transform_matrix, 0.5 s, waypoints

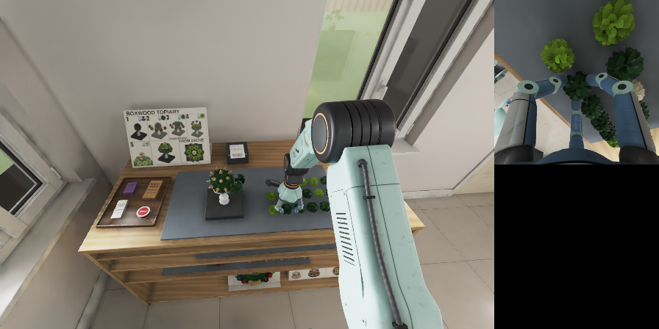R 472 -149 821, 0 0 -100, 27 -96 0, 35, tips 0 -25 146, 22 12 147, -24 13 146. Base. Head -20 42. Camera 52 181 1526, 70 -25 -67, -34 -94 0
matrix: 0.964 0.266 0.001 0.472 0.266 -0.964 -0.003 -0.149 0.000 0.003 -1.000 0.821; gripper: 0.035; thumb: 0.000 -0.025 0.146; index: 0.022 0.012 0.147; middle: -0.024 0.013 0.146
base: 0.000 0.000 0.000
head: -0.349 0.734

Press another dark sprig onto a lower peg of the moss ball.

matrix: 0.964 0.266 0.001 0.472 0.266 -0.964 -0.003 -0.149 0.000 0.003 -1.000 0.825; gripper: 0.019; thumb: 0.000 -0.012 0.141; index: 0.004 0.004 0.139; middle: -0.007 0.004 0.139
head: -0.346 0.735
